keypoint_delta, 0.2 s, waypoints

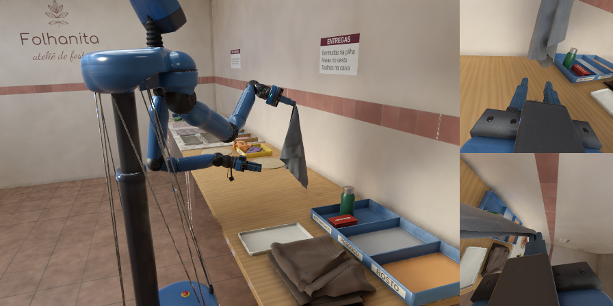R 293 213 1572, 81 32 -49, 38 -93 2, 2. L 134 553 1623, 97 21 -11, -11 0 -99, 35. Base. Camera 720, -1 28 96, 100 4 0

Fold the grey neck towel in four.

R506503506496484484496496492 L503503486505498512499498512 B500500500
